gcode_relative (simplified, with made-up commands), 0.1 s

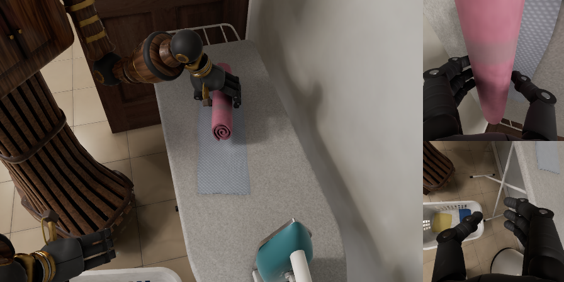R 530 -231 952, 1 64 -77, 77 48 41, 35, tips 0 -28 145, 23 26 147, 0 26 147, -23 26 147. L 543 277 951, 26 31 -92, -84 -40 -37, 59, tips 0 38 145, 23 -40 146, 0 -39 146, -23 -38 146. Camera 885 -338 1719, -31 50 -81, 85 53 0

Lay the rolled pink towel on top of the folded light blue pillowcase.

T1 G91 G1 X0.0 Y0.0 Z0.0 A0.0 B0.0 C0.0 S35.6
T2 G91 G1 X-0.8 Y1.1 Z-5.8 A0.4 B1.0 C0.4 S44.0
